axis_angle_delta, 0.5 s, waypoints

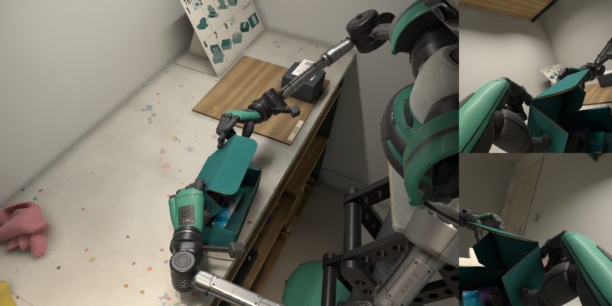R 456 -83 139, 23 80 -55, 55 36 75, 28, tips 15 17 125, 15 77 126, 7 44 74, -10 40 66, -21 39 59. L 471 105 154, -1 -78 -63, -34 60 -73, 27, tips 15 -18 124, 15 -76 126, 6 -43 74, -9 -40 66, -22 -39 60. Base. Camera 297 708 906, 14 -70 -70, -98 -22 2

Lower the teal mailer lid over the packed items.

right position: -1.2 0.0 -1.8; rotation: -0.23 -0.78 0.59 9.8; gripper: 2.8; thumb: 0.0 0.0 -0.1; index: 0.0 0.0 0.0; middle: 0.0 0.0 0.0; ring: 0.0 0.0 0.0; little: 0.0 0.0 0.0
left position: -1.6 0.2 -1.8; rotation: -0.13 -0.80 -0.58 11.8; gripper: 2.6; thumb: 0.1 0.0 0.0; index: 0.0 0.1 0.0; middle: 0.0 0.0 0.0; ring: 0.0 0.0 0.0; little: 0.0 0.0 0.0
base: 0.0 0.0 0.0
